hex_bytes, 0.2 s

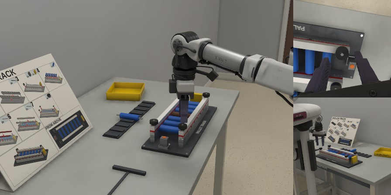R 110 420 1005, 0 100 0, 0 0 -100, 44. Base. Camera 1354, 0 34 94, 100 1 0

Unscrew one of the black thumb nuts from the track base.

8027FC8AA8097FBA5D992800800800
